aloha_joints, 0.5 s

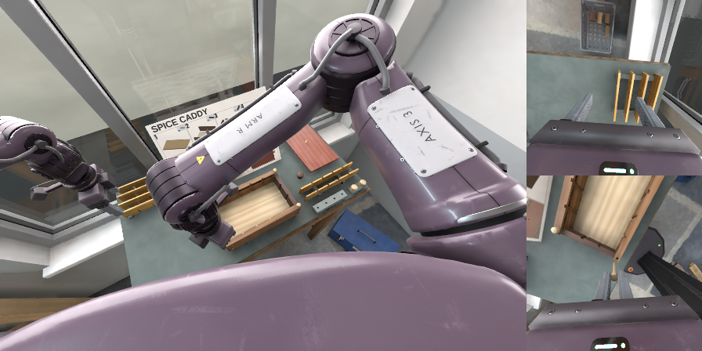R joints 101 -9 -107 109 -69 4 66, 274 93 179, 0 0 -100, -63 -77 0, 13. L joints 102 70 -120 97 -71 1 46, 443 409 149, 0 0 -100, 94 34 0, 78. Torso joints 834. Base. Camera 124 -7 711, 52 -8 -85, -15 -99 0
[1.775, 1.227, -2.093, 1.696, -1.238, 0.022, 0.806, 0.71, 1.763, -0.149, -1.871, 1.905, -1.200, 0.070, 1.154, 0.11, 0.834, 0.000, 0.000, 0.000]

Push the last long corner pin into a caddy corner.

[1.775, 1.228, -2.094, 1.696, -1.238, 0.023, 0.805, 0.71, 1.747, -0.120, -1.898, 1.930, -1.186, 0.040, 1.145, 0.00, 0.834, 0.000, 0.000, 0.000]
